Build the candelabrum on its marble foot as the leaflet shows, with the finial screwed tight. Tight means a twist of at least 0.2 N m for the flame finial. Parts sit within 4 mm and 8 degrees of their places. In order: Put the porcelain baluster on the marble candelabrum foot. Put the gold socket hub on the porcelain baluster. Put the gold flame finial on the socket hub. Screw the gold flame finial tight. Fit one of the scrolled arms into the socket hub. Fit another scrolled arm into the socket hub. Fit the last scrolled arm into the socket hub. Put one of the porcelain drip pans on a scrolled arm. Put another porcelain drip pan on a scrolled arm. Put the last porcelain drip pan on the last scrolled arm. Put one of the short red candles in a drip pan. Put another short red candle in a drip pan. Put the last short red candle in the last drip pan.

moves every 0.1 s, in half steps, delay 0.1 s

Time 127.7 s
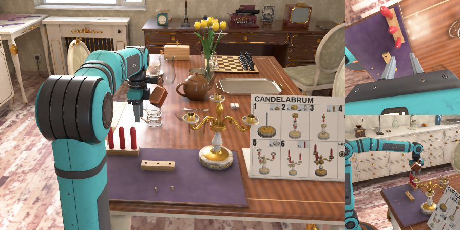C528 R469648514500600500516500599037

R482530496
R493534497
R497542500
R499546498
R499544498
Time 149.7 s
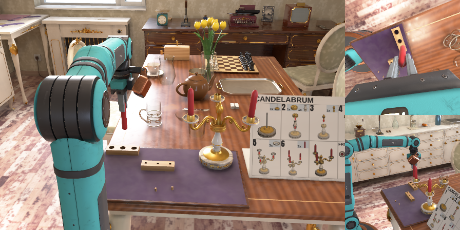C528 R458636517499600500515500599019

R646424519
R649428520
R652430520
R653434522
R653438522
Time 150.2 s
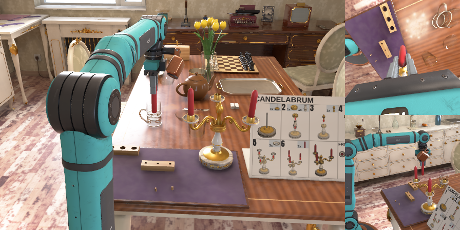C528 R488621521499600500515500599019

R654440520
R655444522
R658448523
R657452524
R648462522
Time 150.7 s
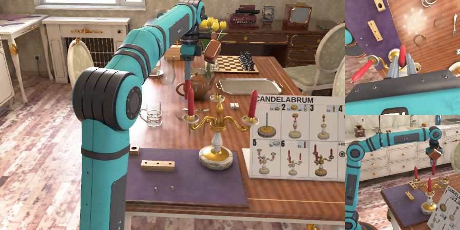C528 R519609526499600500515500599019

R629474519
R595490513
R562500508
R531502502
hold
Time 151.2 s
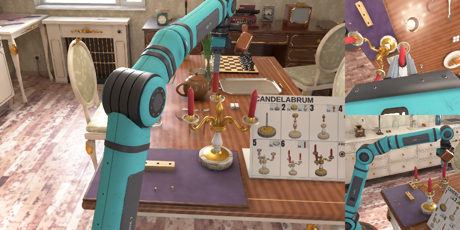C528 R543604530500600500515500599019

R503500498
hold
hold
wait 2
R499500496
R499502496
